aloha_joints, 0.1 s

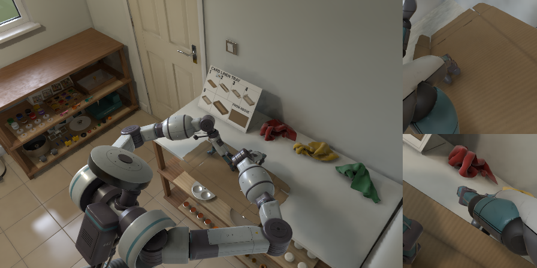R joints 117 43 -89 105 46 -69 68, 831 -118 826, 6 0 -100, 100 3 6, 0, tips 83 118 99, 33 100 130, 7 105 138. L joints 99 38 -63 92 95 -73 -43, 760 65 803, 0 1 -100, -1 100 1, 119, tips 23 36 136, 30 -160 130, 3 -155 134. Torso joints 306. Base. Camera -144 -809 2293, 47 53 -71, 71 -70 -6
[1.735, 0.656, -1.099, 1.598, 1.653, -1.281, -0.755, 1.00, 0.023, 0.036, 0.136, 0.030, -0.160, 0.130, 0.003, -0.155, 0.134, 2.041, 0.757, -1.545, 1.836, 0.804, -1.212, 1.188, 0.00, 0.083, 0.118, 0.099, 0.033, 0.100, 0.130, 0.007, 0.105, 0.138, 0.306, 0.000, 0.000, 0.000]

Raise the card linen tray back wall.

[1.723, 0.682, -1.110, 1.649, 1.635, -1.292, -0.722, 1.00, 0.024, 0.039, 0.134, 0.030, -0.160, 0.130, 0.007, -0.147, 0.138, 2.040, 0.756, -1.545, 1.833, 0.803, -1.209, 1.187, 0.00, 0.084, 0.117, 0.099, 0.033, 0.099, 0.130, 0.006, 0.105, 0.138, 0.306, 0.000, 0.000, 0.000]
